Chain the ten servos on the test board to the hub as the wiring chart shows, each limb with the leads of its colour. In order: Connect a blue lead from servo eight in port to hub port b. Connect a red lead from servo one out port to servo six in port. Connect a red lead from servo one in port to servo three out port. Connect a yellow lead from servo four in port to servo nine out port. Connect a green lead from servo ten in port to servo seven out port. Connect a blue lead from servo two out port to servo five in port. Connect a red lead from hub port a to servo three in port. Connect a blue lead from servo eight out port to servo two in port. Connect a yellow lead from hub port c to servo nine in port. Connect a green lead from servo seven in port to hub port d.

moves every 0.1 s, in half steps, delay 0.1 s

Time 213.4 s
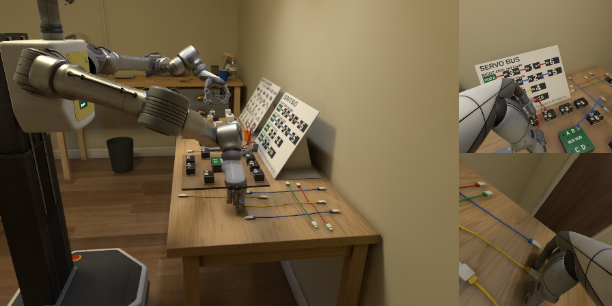C520 R511629479500600500512500401013t516530622i518571623m507547580r489543572e463543437 L489568582504591458401499487016t516472622i518427623m507453580r489457571e407537670

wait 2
R498500498t500502500i500498500
hold
Rt500509498i501491497m500500498r500500498
Rt500502500i500498500m500500501r501500500
R498500500t500506499i501494498m500500499r500500499
Rt499497501i499503501m500500501r500500501
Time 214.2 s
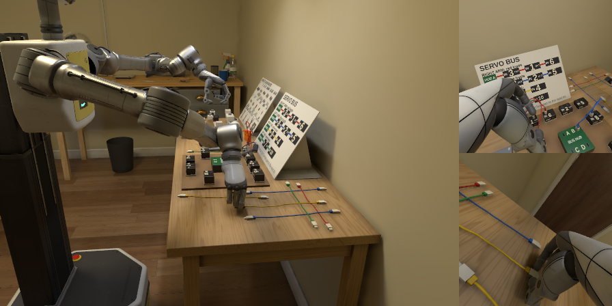C520 R511629478500600500512500401004t517536621i519566622m507547579r489543571e463543437 L489568582504591458401499487016t516472622i518427623m507453580r489457571e407537670

R498500500t500500501i500500501
R498500500t500503501i500498502
hold
Rt501505500i501496500
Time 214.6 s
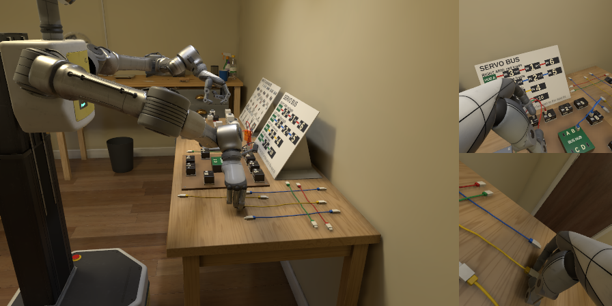C520 R511629478500600500512500401002t517537622i519565624m507547580r489543571e463543437 L489568582504591458401499487016t516472622i518427623m507453580r489457571e407537670

Rt500504498i500496498
Rt501511495i502488494m500500497r500500497
Rt502518492i504482490
Rt502520492i504481490m500500496r500500497
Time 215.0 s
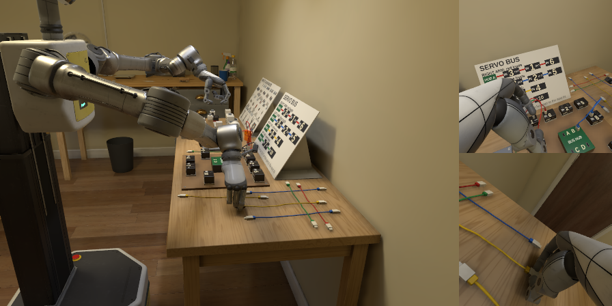C520 R511630479500600500512500401000t518539622i520563623m507547578r489543570e463543437 L489568582504591458401499487016t516472622i518427623m507453580r489457571e407537670

Rt502520492m500500497r500500497
R498500498t502520491m500500497r500500497
Rt503520491m500500497r500500497
Rt503520491m500500497r500501497
